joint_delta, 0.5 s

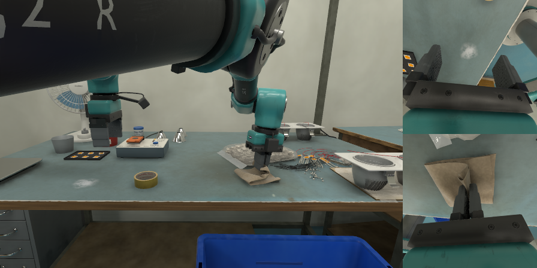R joints -9 75 44 -17 68 -28, 824 -122 38, -6 6 -100, 71 -70 -8, 4. L joints -7 34 119 -36 35 -17, 560 230 132, 0 0 -100, -82 -57 0, 90. Camera 223 -285 277, 82 52 -23, 53 -85 1

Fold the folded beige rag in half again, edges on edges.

R508523460501513488502
